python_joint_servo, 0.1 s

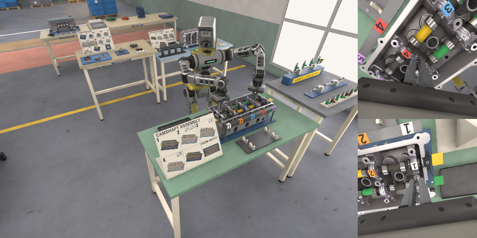R joints 94 22 -83 55 -92 99 -155, 582 -176 212, 0 0 -100, 14 -99 0, 9. L joints 117 17 -131 68 -53 73 161, 551 145 191, 1 0 -100, -81 -58 -1, 9. Torso joints 409. Base. Camera 1554 -848 1042, -73 27 -62, 37 93 -3
right.servo_j([1.644, 0.379, -1.446, 0.954, -1.604, 1.736, -2.702])
right.gripper.move(0.009)
left.servo_j([2.042, 0.296, -2.288, 1.185, -0.919, 1.276, 2.815])
left.gripper.move(0.009)
torso.move(0.409)
base.move(0.000, 0.000, 0.000)

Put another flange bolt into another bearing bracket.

right.servo_j([1.646, 0.377, -1.446, 0.949, -1.604, 1.737, -2.706])
right.gripper.move(0.000)
left.servo_j([2.039, 0.297, -2.288, 1.187, -0.917, 1.278, 2.813])
left.gripper.move(0.000)
